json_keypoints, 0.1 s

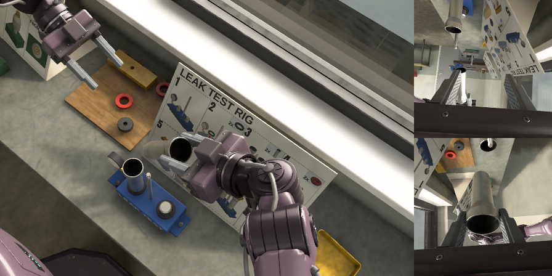R 422 -109 356, -1 83 -55, -100 -1 0, 46. L 483 140 292, 1 -87 -49, 100 1 0, 64. Base. Camera 196 -275 970, 40 21 -89, 61 -79 10
{"right": {"points": [422.4, -208.5, 422.2, 454.6, -108.3, 355.8, 388.6, -108.7, 356.0]}, "left": {"points": [482.2, 244.5, 350.5, 525.1, 139.9, 292.1, 440.7, 139.2, 292.5]}, "base": [0.0, 0.0, 0.000]}

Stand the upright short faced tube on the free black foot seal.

{"right": {"points": [419.4, -208.4, 429.9, 446.8, -115.8, 353.3, 390.6, -116.2, 353.3]}, "left": {"points": [492.9, 248.1, 353.3, 535.6, 153.8, 279.4, 451.2, 153.3, 279.4]}, "base": [0.0, -0.1, 0.000]}
